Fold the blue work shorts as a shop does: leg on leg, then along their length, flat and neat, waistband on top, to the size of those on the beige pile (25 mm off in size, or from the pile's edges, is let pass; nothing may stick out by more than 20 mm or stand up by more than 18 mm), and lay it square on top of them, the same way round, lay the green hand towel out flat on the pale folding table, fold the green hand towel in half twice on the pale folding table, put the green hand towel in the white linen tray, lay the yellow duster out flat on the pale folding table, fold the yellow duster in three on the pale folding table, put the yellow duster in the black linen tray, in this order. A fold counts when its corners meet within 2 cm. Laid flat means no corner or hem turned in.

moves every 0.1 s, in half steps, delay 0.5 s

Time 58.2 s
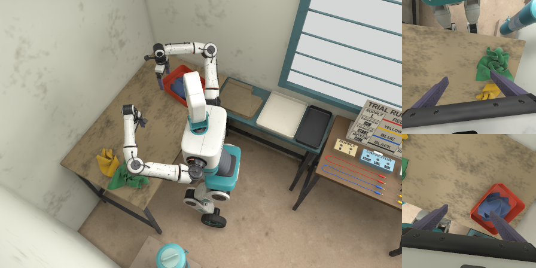C559 R428877578499600500522500598128e500825591 L392890483499600500478500403128e404847413

hold
B500500495
B500500481
B500500463
R503500504 L503500504 B500500448
B500500440
R502500502 L500500502 B500500439
B500500445
B500500457
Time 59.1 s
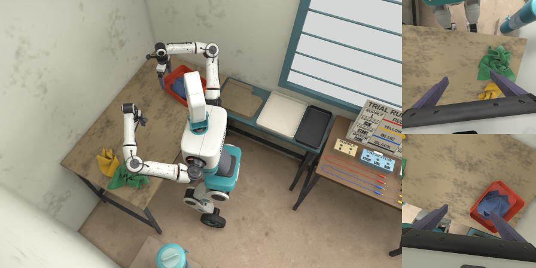C559 R434877582500600500527500596128e507825591 L393891489499600500472500404128e401847418

B500500474
R498500498 L498500498
R495500497 L497500496
hold
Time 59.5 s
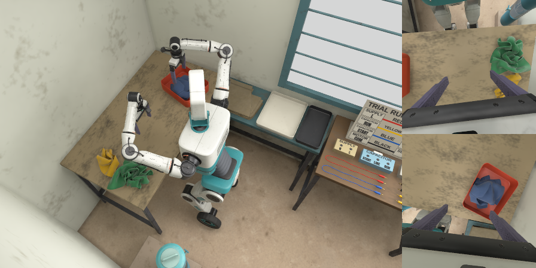C559 R455877593499600500544500590128e529826588 L399891509499600500456500410128e393847437

hold
hold
hold
hold
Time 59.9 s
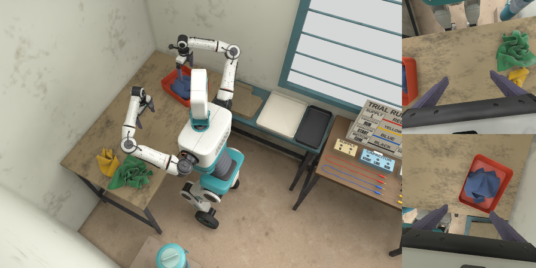C559 R461877594499600500548500588128e534825587 L401890513499600500452500412128e392847442

R497502507500514500497
R494506515500528500493
R492508517500534500500
R492506517500536500490
R493506519500536500500
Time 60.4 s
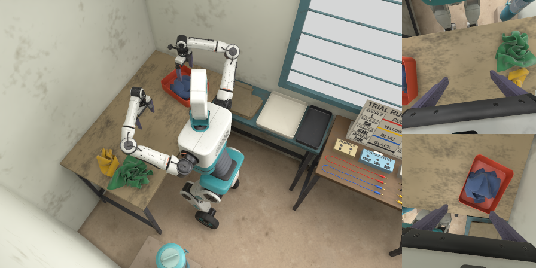C559 R460877594500600500548500588128e534825587 L401890513499600501452500412128e392847442

R493506519500534500496
R492506517500534500500
R492506517500534500497
R492506517502534500500
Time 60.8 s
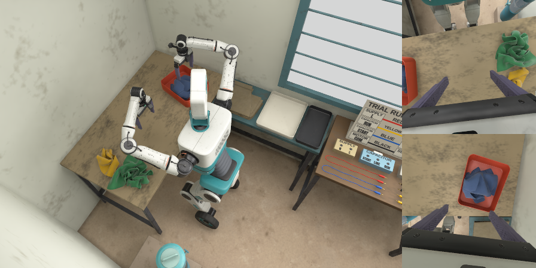C559 R459878597500600500564500576118e532824586 L401891513499600501452500412128e392847442

R492508517502534500496
R493506519500534502500
R493506519500534502497
R494506517500532500500
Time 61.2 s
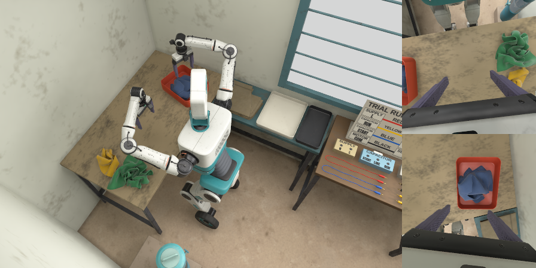C559 R458879601500600500582500557111e530823585 L401890513499600501452500412128e392847442

R492506517500534500497
R493506519500534500500e489504506
R493506519500534500496e492512511
R492508517500534500500
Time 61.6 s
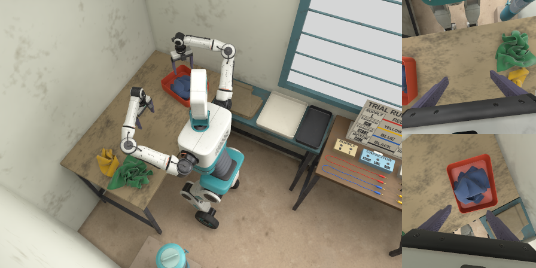C559 R457881605500600501593500537107e529822585 L401890513499600501452500412128e392847442

R492508517502534500497
R492506517502534500500
R495506519500534500496e491506505
R495506519500534500500
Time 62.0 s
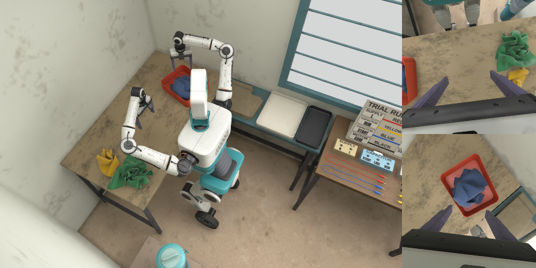C559 R455882609500600500600500508097e525822586 L401890513499600501452500412128e392847442

R492506517500534500497e491510509
R492506515500532500500
R492506517500534502496
R493506519500534502500e490506503
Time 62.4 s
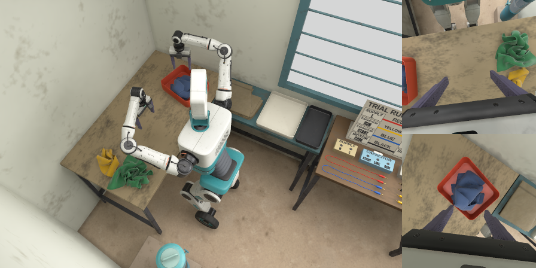C559 R454884613501600501598499482090e523823586 L401890513499600501452500412128e392847442

R493506519500534500497e489512510
R492508517500534500500
R492506517502532500500
R498504510502518500500
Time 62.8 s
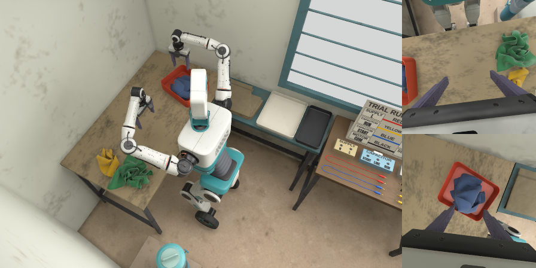C559 R452885617501600500591499458083e520824587 L401890513499600501452500412128e392847442

R498500502500506500500
hold
hold
R484526504500512500495e492520513
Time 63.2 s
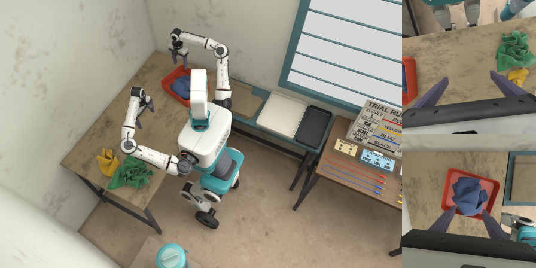C559 R451886621501600500577500436080e517825588 L401890513499600501452500412128e392847442

R471550510500526500491
R468562513500532500500
R467558511500532500486e472522512
R467558509500532500500
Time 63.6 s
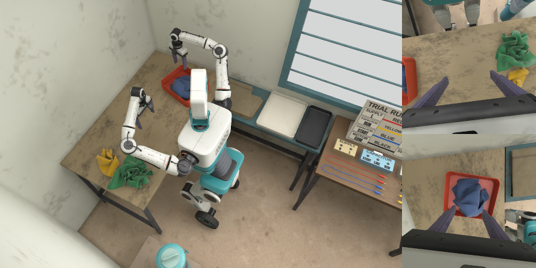C559 R450887621501600500573499431080e517825588 L401890513499600501452500412128e392847442

R465560511500532502496e470528513
R463560510502532502500
R465558509502532502495
R465558511500532500500
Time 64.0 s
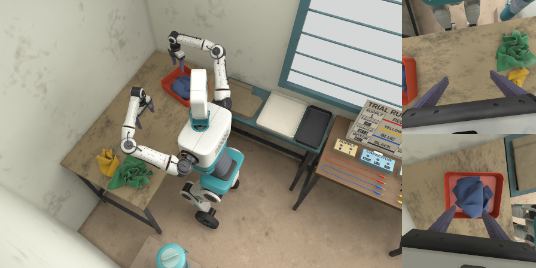C559 R445897623501600500559499419075e511830592 L400891513499600501452500412128e392847442

R466558513500532500495
R466560513500532502500
R469554511502530502500
R481534507502518502500
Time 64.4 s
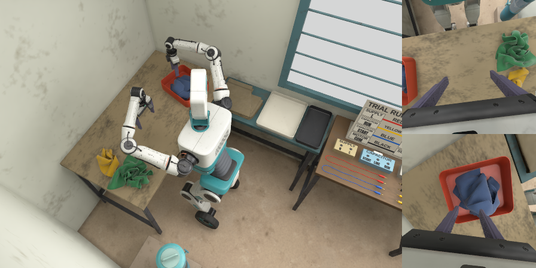C559 R437910625501600500537500407056e503835593 L401891513499600501452500412128e392847442

hold
hold
hold
R498544498
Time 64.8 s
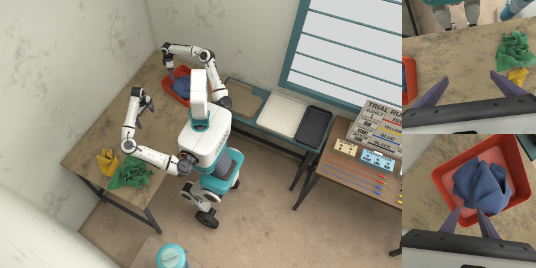C559 R430923628501600499514499401052e493842593 L401890513499600501452500412128e392847442

R497586496
R498594498
R498572498
R500552498500500500500
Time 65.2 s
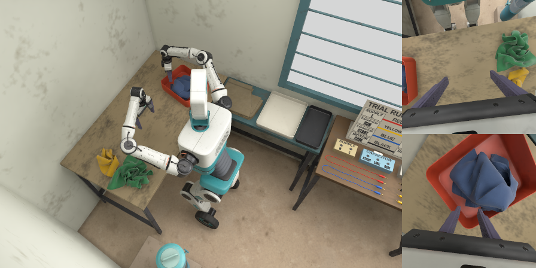C559 R428925628501600500508500400052e493842593 L401890513499600501452500412128e392847442

R500538498
R500526500
R502518500
hold
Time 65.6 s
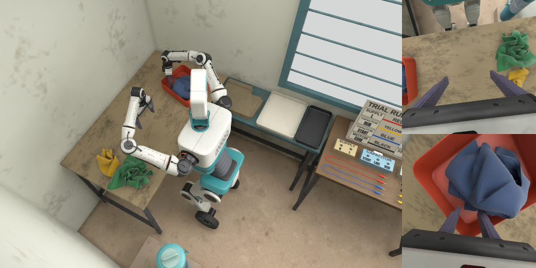C559 R428941628501600500509500400052e490849595 L401891513499600501452500412128e392847442

hold
hold
R502506500500500500492
hold
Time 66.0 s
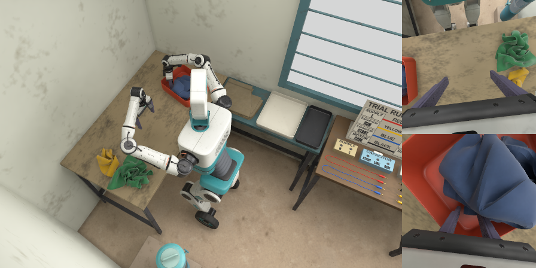C559 R428949628501600500509500400052e489852596 L401890513499600501452500412128e392847442

hold
hold
R501506504502500500491
hold
hold
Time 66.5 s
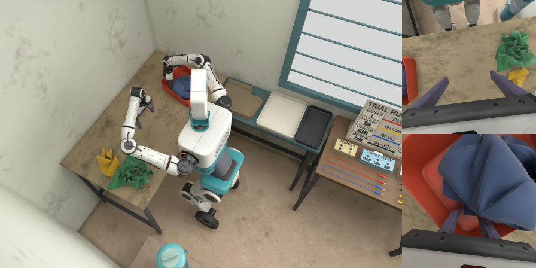C559 R428949627500600500509499400052e489852596 L401890513499600501452500412128e392847442

R502506502500500500490
hold
hold
hold
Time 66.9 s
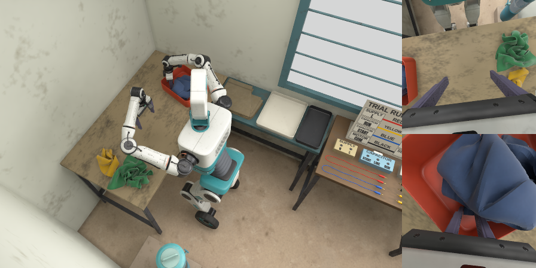C559 R428949627501600500509499400035e489852596 L401890513499600501452500412128e392847442

R500506502502500500490
hold
hold
hold
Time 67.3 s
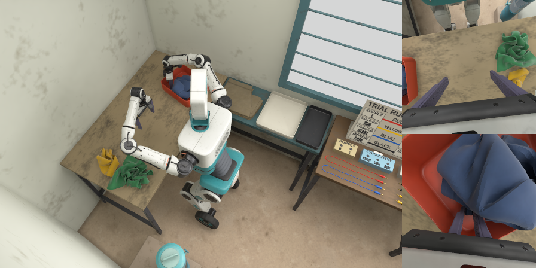C559 R428949627500600499509499400026e489852596 L401890513499600501452500412128e392847442

R502506502500500500493
hold
hold
hold
R500506502502500500494
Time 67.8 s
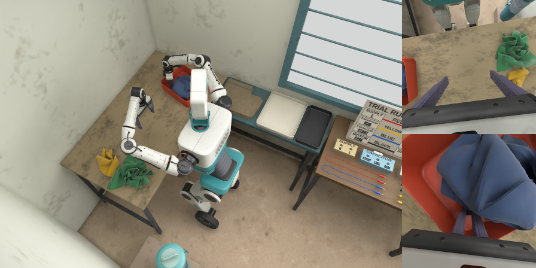C559 R428949627501600500508500400016e489852596 L401890513499600501452500412128e392847442

R500506502502500500494
R502508502
hold
hold
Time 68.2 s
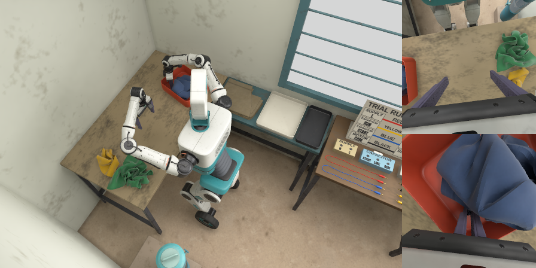C559 R428949627500600499508499400011e489852596 L401890513499600501452500412128e392847442

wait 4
R502504502 L500496502
R502494502e498490500 L500486502e500484500
R502478500e498474500 L500472500e500470500
R500462500e500464500 L500458500e500460500
R500450500e502458500 L500450500e502458502
